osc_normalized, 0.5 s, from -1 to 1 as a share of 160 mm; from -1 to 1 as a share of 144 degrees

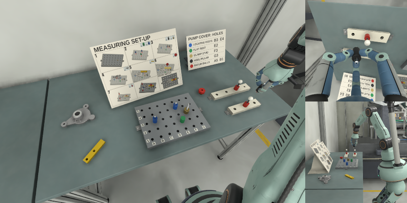R 334 -419 144, 13 -14 -98, 42 90 -8, 17, tips 0 -15 146, 15 8 146, -15 8 146. Base. Head -18 52. Camera 45 187 624, 59 -19 -79, -31 -95 0

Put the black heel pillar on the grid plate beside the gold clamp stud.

[0.119, 0.726, 0.245, -0.083, -0.088, 0.068, 0.97, 0.000, 0.000, 0.000, -0.004, -0.003, -0.002, 0.005, -0.003, -0.003, 0.000, 0.000, 0.000, 0.000, 0.000]
